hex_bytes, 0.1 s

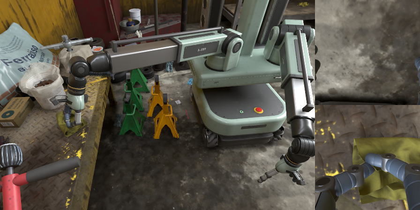R -360 551 491, -32 90 -29, -67 0 74, 21, tips 0 1 139, 12 5 141, -12 74 147. L 499 828 389, 0 100 0, -100 0 -8, 126, tips 0 75 145, 12 -74 147, -12 -74 147. Camera 1024, -3 68 73, 100 4 0

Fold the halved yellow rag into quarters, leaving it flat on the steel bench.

8047F1808861802751F3A800800800800800800800800800800800800800800800000800800800800800800800800800
